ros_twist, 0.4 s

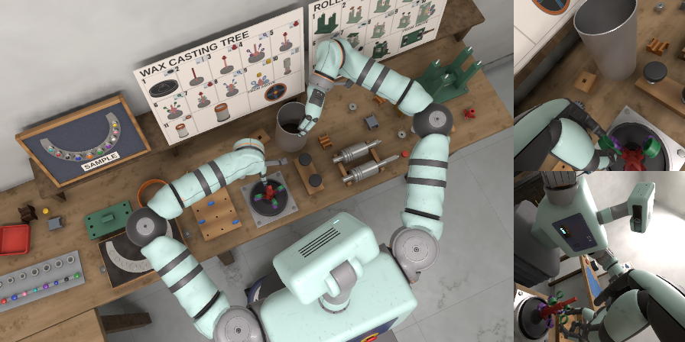R 500 -125 234, -14 48 -86, -74 52 42, 17, tips 13 19 104, 13 60 106, 5 37 62. L 448 5 109, -52 -5 -85, -85 16 51, 9, tips 13 -23 104, 13 -53 105, 6 -36 60. Base. Camera 139 158 1337, 26 -11 -96, -40 -92 0

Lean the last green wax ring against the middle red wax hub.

right_twist: {linear: {x: 0.000, y: 0.000, z: 0.000}, angular: {x: 0.00, y: 0.00, z: 0.00}}
right_gripper: {position: 0.018}
right_thumb: {thumb_x: 0.000, thumb_y: 0.000, thumb_z: 0.000}
right_index: {index_x: 0.000, index_y: 0.000, index_z: 0.000}
right_middle: {middle_x: 0.000, middle_y: 0.000, middle_z: 0.000}
left_twist: {linear: {x: -0.014, y: -0.003, z: -0.020}, angular: {x: 0.01, y: 0.17, z: -0.03}}
left_gripper: {position: 0.005}
left_thumb: {thumb_x: 0.000, thumb_y: 0.000, thumb_z: 0.000}
left_index: {index_x: 0.000, index_y: 0.000, index_z: 0.000}
left_middle: {middle_x: 0.000, middle_y: 0.000, middle_z: 0.000}
cmd_vel: {linear: {x: 0.000, y: 0.000}, angular: {z: 0.000}}
